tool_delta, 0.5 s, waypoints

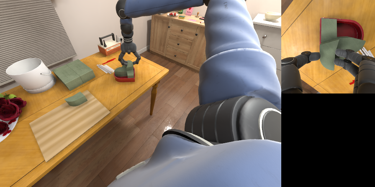R -85 493 744, 0 100 1, -100 0 -5, 39, tips 0 -33 159, 15 29 160, -15 28 160. Camera 1343, 0 75 66, 100 0 0

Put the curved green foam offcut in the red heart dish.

R500498520500500500485t500505498i500496499m500497498
